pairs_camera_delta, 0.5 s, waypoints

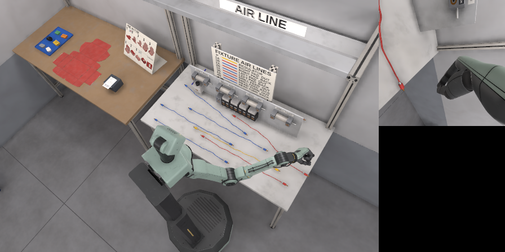R 746 229 1786, 72 60 35, 48 -80 36, 0, tips 18 50 148, 23 62 150, 8 52 87, -13 48 78. Base. Camera 1925, -15 -49 -86

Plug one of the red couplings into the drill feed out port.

position x=+21 y=+75 z=+95 rotation rx=+5.7 ry=+6.5 rz=+7.4 grip=+16 thumb thumb_x=+1 thumb_y=-18 thumb_z=+0 index index_x=-2 index_y=+19 index_z=+0 middle middle_x=+0 middle_y=+0 middle_z=+2 ring ring_x=+0 ring_y=+0 ring_z=+2 | base forward=+0 left=+0 turn_left=+0.0
